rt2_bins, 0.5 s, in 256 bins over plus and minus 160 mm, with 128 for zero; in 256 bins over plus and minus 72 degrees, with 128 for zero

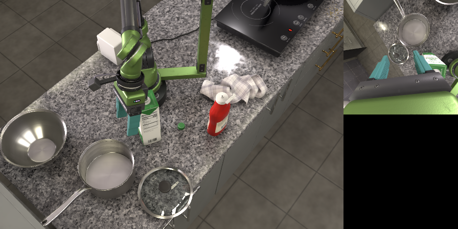R 312 -36 316, 30 -16 -94, -90 -39 -22, 66. Camera 844 54 1187, -53 3 -85, 7 100 -1

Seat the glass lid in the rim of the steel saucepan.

0 158 161 50 105 119 164 76
